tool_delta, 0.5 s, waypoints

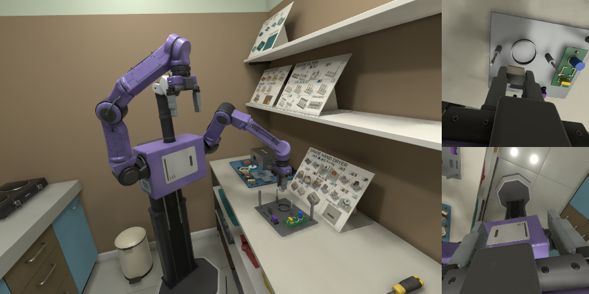R -134 84 742, 1 100 0, -71 0 -70, 94. L 282 544 956, 0 100 1, 33 1 -94, 27. Base. Camera 682, -2 30 95, 100 8 0

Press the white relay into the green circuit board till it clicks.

R500500500500500500500 L480630528499500504474 B500500501
